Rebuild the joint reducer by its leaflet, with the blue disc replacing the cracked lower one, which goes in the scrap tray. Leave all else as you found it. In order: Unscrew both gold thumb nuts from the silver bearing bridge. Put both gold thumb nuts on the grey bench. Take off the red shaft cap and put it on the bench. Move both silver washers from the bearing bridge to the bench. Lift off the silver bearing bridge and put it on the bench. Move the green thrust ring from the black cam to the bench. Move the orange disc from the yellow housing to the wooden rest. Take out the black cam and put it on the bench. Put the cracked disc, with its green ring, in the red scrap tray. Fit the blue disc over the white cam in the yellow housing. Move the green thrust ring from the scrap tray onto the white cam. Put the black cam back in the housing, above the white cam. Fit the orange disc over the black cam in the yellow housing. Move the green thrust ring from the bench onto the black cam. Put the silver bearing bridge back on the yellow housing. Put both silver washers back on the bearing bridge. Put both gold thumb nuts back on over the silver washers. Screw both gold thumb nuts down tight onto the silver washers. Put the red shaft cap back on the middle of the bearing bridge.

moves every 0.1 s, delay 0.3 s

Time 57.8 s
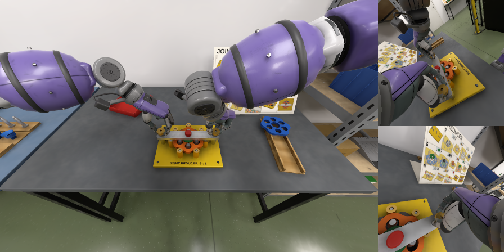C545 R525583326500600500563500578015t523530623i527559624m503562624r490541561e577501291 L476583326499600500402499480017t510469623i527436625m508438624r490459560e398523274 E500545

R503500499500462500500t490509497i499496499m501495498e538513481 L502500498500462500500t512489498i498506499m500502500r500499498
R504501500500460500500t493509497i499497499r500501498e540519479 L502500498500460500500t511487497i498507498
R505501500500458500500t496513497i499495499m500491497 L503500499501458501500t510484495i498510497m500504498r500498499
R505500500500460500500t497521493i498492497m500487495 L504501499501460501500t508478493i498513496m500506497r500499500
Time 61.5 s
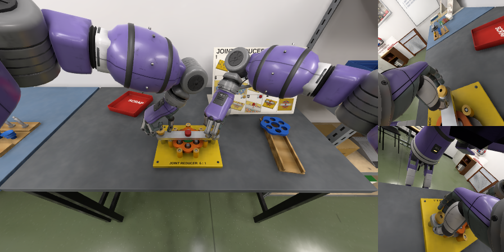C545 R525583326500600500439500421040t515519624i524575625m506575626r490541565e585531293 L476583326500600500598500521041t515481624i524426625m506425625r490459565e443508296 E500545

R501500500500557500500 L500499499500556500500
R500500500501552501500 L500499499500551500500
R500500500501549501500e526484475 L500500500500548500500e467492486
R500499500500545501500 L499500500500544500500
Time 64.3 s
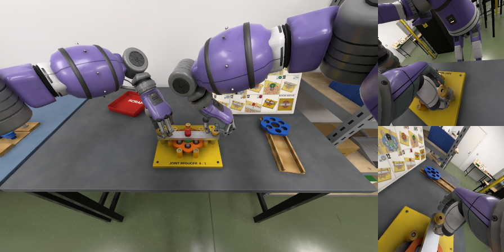C545 R526583326500600500600500491040t515519624i524575625m506575626r490541566e561508297 L476583325501600500430501571040t515481624i524426625m506426625r490460566e416529290 E500545

Rt500508500i500492500m500491499 Lt500493500i500508500m500508500
R500499500t500506500i500494500m500494500 L500499501t500489500i500511500m500511500
Rt501514497i499494499m500494498r500500499 Lt500498500i500501500m500501500
Rt504532488i498486495m500487494r500500497 Lt501486497i499506498m500506498r500500499
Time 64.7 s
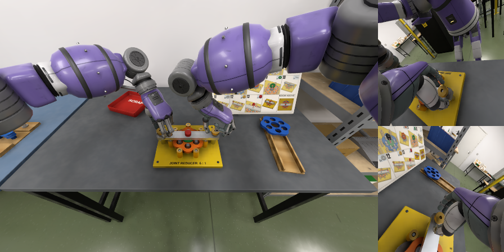C545 R525583326500600500600500490038t515520624i524574625m506573625r490541566e561508297 L476583326500600500430500571039t515480624i524427625m506427625r490460566e417529290 E500545

Rt507548474i497477491m499478489 Lt504466486i497517494m499514493r500500497
R502499500500496500500t507550470i497477490m499477488r500500497 L500500500500497500500t507450471i496528489m499525487
R502499500500478500500t507550470i497475490m499475488r500500497 L500500499501479500500t508450469i496529488m499524488r500500497
R502499499500459500500t506550469e515487493 L501499499501459500500t508456475i497528489m501519491r500500497
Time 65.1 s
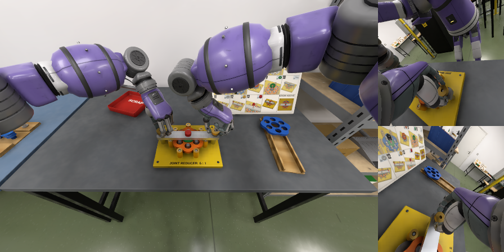C545 R525583326500600500600500491022t516528623i523565624m506565623r490541564e561508297 L476582326500600500430500571024t515472623i524433625m506434624r490460566e417529290 E500545

R502499499500450500500r500500497 L501499498500450500500t507460479i498527490m503513495
R503499500500448500500t504547472i495481492m501477489r500501497 L500500498500448500500t508458477m501515493r500500497
R503499500500450500500t502542478i495484494m501480491e532489487 L501500498500450500500t508459478i497523491m500514493r500499497e469487474
R504500500500453499500t501537483i496487496m502484493r500501498 L501500498500452499500t508465484i495519493m500512495e479478478
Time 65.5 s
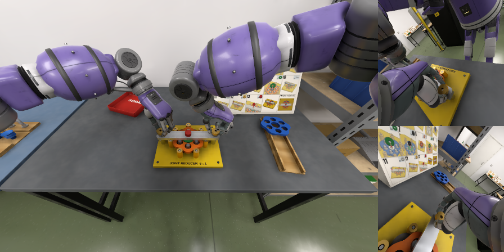C545 R525583326500600500595500530018t518530623i526562623m504564624r490541560e566504295 L476582326499600501408499539018t513470623i524434625m505439623r490459562e406529282 E500545

R503500499500457500500t497533486i498488496m504487495r500501498 L501500498500457499500t509472489i494515495m500509497r500499497
R503500500500460500500t495530488i498489497m502488495e543512485 L502500498501460499500t509478492i495513496m500506498
R503500500500461500500t494525490i499491497m502490495r500501499 L502501498500461500500t509482494i496511496m500504498r500499498
R503501500500460500500t494523492i499492498m501491496 L503501497500461500500t508483495i498510497m500503499e498506500
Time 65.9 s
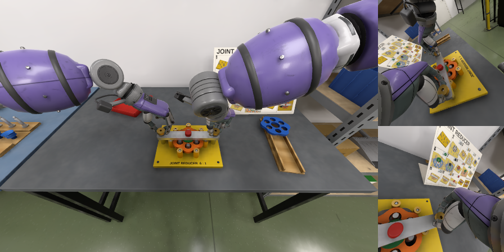C545 R525583326500600500552500585019t520529623i523563624m504563624r490542557e580501290 L476582326499600500405499468018t511469623i526435625m506438623r490459558e397521273 E500545

R503501501500459501500t494522492i499493498e539515478 L503500498500460500500t507481494i498512496r500499499e503519504
R504500501500458501500t496527490i498491497m500488495 L503500499501457499500t507473490i498516495m500507497
R504501501500456500500t499530488i498491497m500486494 L504501500501456499500t507468486i497519493m500510495
R504501501500457500500t499532487i497489496m500484493 L504500500501458500500t508465484i497520492m499511495
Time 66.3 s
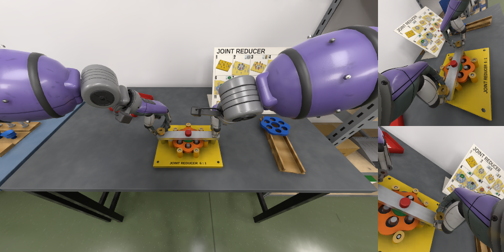C545 R525583326501600499496501600021t516528624i524563624m506565624r490543556e596506282 L476582326499600500438499421020t514471623i524434625m506438624r490458556e396522272 E500545

R504501502500460501500t500533486i497488496 L504500501501460500500i497520493e528496525
R504500503500464501500t500533485i497487495m499482492e508505494 L505500501501464500500t509464483i497521492m500511496
R503500504501468501500t501534485e509519498 L504500501500467500500
R503500504501478501500e507522500 L504499502500478501500t510465484i497520493m501510496e524494515
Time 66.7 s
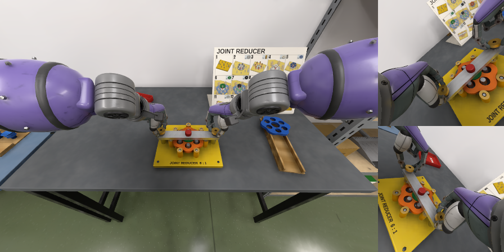C545 R525582325501600499438501579020t515529624i524563624m506566624r490543556e605508276 L476582326500600500496500400019t513470623i524434625m505439623r490457556e404523281 E500545

R503499504t501534484i498487495m500481491e504514500 L504498502500491501500t510468486i497519493m500510496
R502497504500498500500 L504496503t510469487i497518494m500509496
R502495504 L504495503t509472489i497517494m500508497
R502494504t501534484 L504494503t509473489m500506497
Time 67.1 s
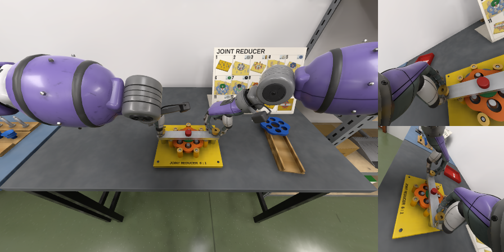C545 R525582325500600500413500549020t515530624i524563624m505566625r490543556e607515276 L476582325499600500535500406019t512470623i524434625m506438624r490457556e412521286 E500545

R502493503 L504492503t508474490i498516495m500505498
R502491503t501533485 L504491503
R502491503 L503490503t506471488i498518494m500505499
R501491501t503526490i498491497m500482492 L500490501t502477492i498518494m500503499
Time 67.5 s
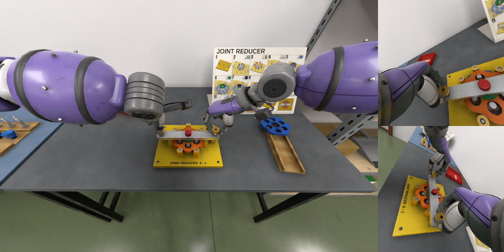C545 R525581326500600499413501549020t515530623i524563624m506567625r490543556e607515276 L476581325499600500535500406019t515471623i523434625m506439623r490457556e412520286 E500545

R499490500t504520493i498494498m500484493r500501499 L499490499t501481494i498517495m500502500
R499492500 L500493499t500481494m500501500
R500497500t505521493 Lt501481494i497516495
Rt505524492i498493498m499484493
